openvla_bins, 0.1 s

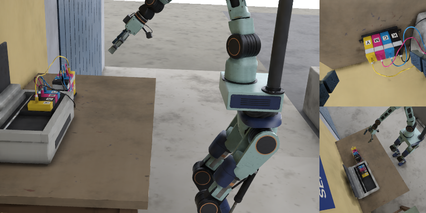R -218 -266 1954, -70 66 28, -1 37 -93, 138. Base. Camera 737, 4 -93 -37

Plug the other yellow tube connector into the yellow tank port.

done
